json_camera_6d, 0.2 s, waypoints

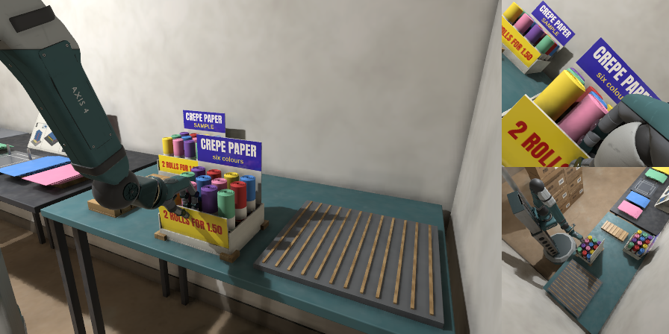R -154 107 762, 23 72 65, 41 -68 61, 0, tips 14 41 124, 20 53 126, 4 54 126. Base. Camera 432, 0 -95 -32
{"arm": {"position": [-0.154, 0.107, 0.762], "rotation": [-0.885, -0.128, 0.448, 0.408, -0.677, 0.612], "gripper": 0.000, "thumb": [0.014, 0.041, 0.124], "index": [0.020, 0.053, 0.126], "middle": [0.004, 0.054, 0.126]}, "base": [0.000, 0.000, 0.000]}

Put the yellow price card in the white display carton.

{"arm": {"position": [-0.153, 0.110, 0.764], "rotation": [-0.884, -0.130, 0.448, 0.405, -0.692, 0.598], "gripper": 0.000, "thumb": [0.015, 0.056, 0.119], "index": [0.020, 0.041, 0.120], "middle": [0.004, 0.048, 0.123]}, "base": [0.000, 0.000, 0.000]}
